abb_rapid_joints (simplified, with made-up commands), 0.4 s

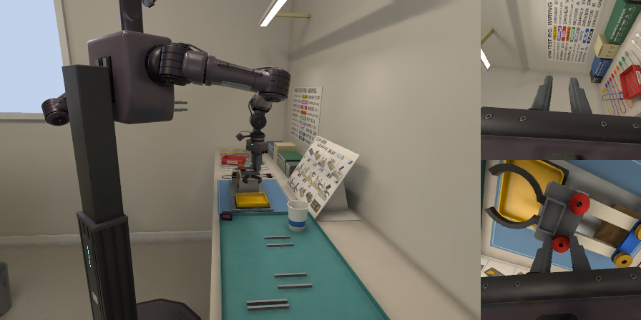R joints 78 42 -95 91 -76 -10 154, 487 -201 1010, 0 0 -100, 28 96 0, 24. L joints -50 33 28 141 -11 3 133, 446 264 1258, 94 -35 1, 0 0 -100, 24. Torso joints 916. Base. Camera -413 -919 1349, 72 65 -26, 67 -74 2
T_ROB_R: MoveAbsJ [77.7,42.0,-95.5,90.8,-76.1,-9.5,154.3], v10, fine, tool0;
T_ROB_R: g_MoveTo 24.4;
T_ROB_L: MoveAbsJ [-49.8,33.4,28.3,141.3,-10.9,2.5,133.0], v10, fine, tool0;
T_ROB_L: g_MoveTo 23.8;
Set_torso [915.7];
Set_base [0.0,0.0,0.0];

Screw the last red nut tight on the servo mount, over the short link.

T_ROB_R: MoveAbsJ [77.3,41.9,-95.1,90.4,-76.2,-9.4,156.7], v10, fine, tool0;
T_ROB_R: g_MoveTo 39.4;
T_ROB_L: MoveAbsJ [-49.7,33.5,28.3,141.3,-10.9,2.5,133.0], v10, fine, tool0;
Set_base [0.0,0.1,0.0];
